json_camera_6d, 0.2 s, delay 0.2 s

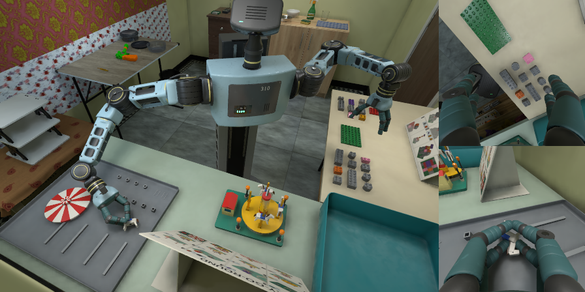R -330 256 804, 68 73 -6, -63 53 -57, 0, tips 19 -5 131, 19 6 131, -19 12 130, -19 -12 131. L 635 -103 983, -1 73 68, 54 58 -61, 112, tips 19 66 131, 19 -66 131, -19 -66 131, -19 66 131. Base. Camera 1575, 1 -73 -69
{"right": {"position": [-0.330, 0.256, 0.804], "rotation": [0.382, -0.426, -0.820, -0.625, 0.534, -0.569], "gripper": 0.000, "thumb": [0.019, -0.005, 0.131], "index": [0.019, 0.006, 0.131], "middle": [-0.019, 0.012, 0.130], "ring": [-0.019, -0.012, 0.131]}, "left": {"position": [0.635, -0.103, 0.983], "rotation": [0.844, -0.359, 0.398, 0.536, 0.582, -0.611], "gripper": 0.112, "thumb": [0.019, 0.066, 0.131], "index": [0.019, -0.066, 0.131], "middle": [-0.019, -0.066, 0.131], "ring": [-0.019, 0.066, 0.131]}, "base": [0.000, 0.000, 0.000]}

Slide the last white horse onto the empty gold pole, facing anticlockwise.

{"right": {"position": [-0.332, 0.249, 0.799], "rotation": [0.439, -0.371, -0.818, -0.611, 0.544, -0.574], "gripper": 0.000, "thumb": [0.019, 0.008, 0.125], "index": [0.019, -0.014, 0.120], "middle": [-0.019, -0.005, 0.122], "ring": [-0.019, 0.006, 0.122]}, "left": {"position": [0.635, -0.103, 0.983], "rotation": [0.844, -0.359, 0.398, 0.536, 0.583, -0.611], "gripper": 0.112, "thumb": [0.019, 0.066, 0.131], "index": [0.019, -0.066, 0.131], "middle": [-0.019, -0.066, 0.131], "ring": [-0.019, 0.066, 0.131]}, "base": [0.000, 0.000, 0.000]}
